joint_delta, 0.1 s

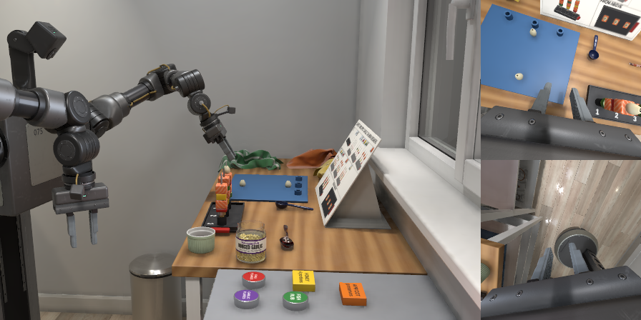R joints 125 41 -115 134 -72 18 45, 400 -268 102, 0 0 -100, -71 -71 0, 32. L joints 142 67 -130 126 -74 -9 -22, 497 462 154, 51 13 -85, 24 -97 0, 37. Torso joints 656. Base. Camera 1057 -1172 511, -30 93 -21, 95 31 0

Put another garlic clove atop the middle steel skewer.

L507589485463496477382500 B500500500
